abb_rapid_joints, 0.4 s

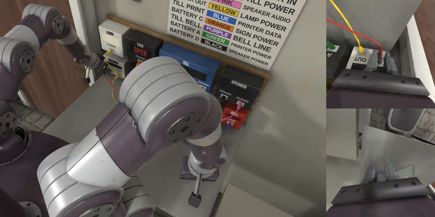R joints 30 -18 56 120 22 18 -76, 271 -281 206, 13 6 -99, -43 90 0, 24. L joints 17 63 14 77 -52 -12 37, 622 319 68, 56 0 -83, 1 100 0, 22. Torso joints 789. Base. Camera -50 -307 896, 57 26 -78, 48 -88 6
T_ROB_R: MoveAbsJ [30.3,-17.8,55.9,120.2,21.7,18.4,-76.0], vmax, fine, tool0;
T_ROB_R: g_MoveTo 24.0;
T_ROB_L: MoveAbsJ [16.7,63.5,14.1,76.6,-51.8,-12.0,37.0], vmax, fine, tool0;
T_ROB_L: g_MoveTo 22.0;
Set_torso [788.5];
Set_base [0.0,0.0,0.0];

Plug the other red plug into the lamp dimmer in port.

T_ROB_L: MoveAbsJ [19.5,43.9,29.4,89.1,-38.6,-16.8,20.4], vmax, fine, tool0;
T_ROB_L: g_MoveTo 27.0;
